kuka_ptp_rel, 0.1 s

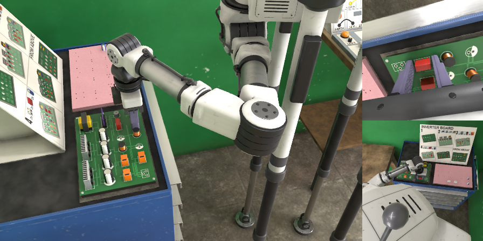R joints -99 92 82 137 -97 -94 -57, 522 165 993, 0 0 -100, -32 95 0, 33. Torso joints 688. Base. Camera 308 914 1732, 8 -71 -70, -100 -10 -2

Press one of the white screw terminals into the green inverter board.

PTP_REL {A1 0.25, A2 0.25, A3 -0.63, A4 -0.18, A5 -0.62, A6 -0.28, A7 -0.14}
